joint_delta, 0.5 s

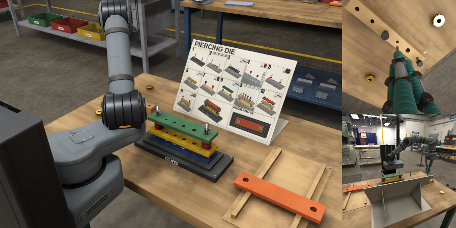R joints 17 -59 41 55 -30 98 110, 548 266 161, 2 2 -100, -99 13 -2, 13. Torso joints 759. Base. Camera -294 -560 686, 69 50 -53, 57 -82 -3

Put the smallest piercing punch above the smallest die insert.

R615442358638496514380495 B500500500
